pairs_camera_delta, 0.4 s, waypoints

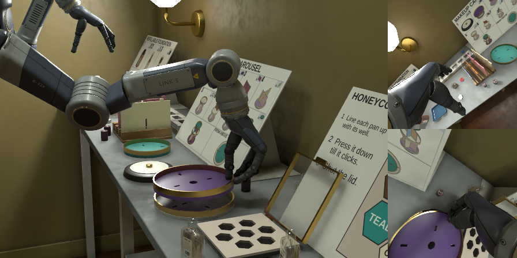R 84 99 1075, -37 91 17, 91 32 26, 0, tips 15 41 124, 21 54 125, 4 53 125, -13 48 121, -27 50 109. L -323 -256 1598, 0 97 25, -98 5 -21, 96, tips 15 12 123, 21 -106 124, 4 -106 125, -13 -107 122, -28 -104 102. Base. Camera 431, 0 -97 -25

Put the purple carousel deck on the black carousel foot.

R: position x=+0 y=-12 z=-3 rotation rx=+0.0 ry=-0.1 rz=+0.2 thumb thumb_x=+2 thumb_y=+16 thumb_z=-7 index index_x=-1 index_y=-10 index_z=-4 middle middle_x=+1 middle_y=-6 middle_z=-3 ring ring_x=+0 ring_y=+0 ring_z=+0 little little_x=+0 little_y=+0 little_z=+0 | L: position x=+0 y=+0 z=+0 rotation rx=+0.1 ry=+0.0 rz=-0.1
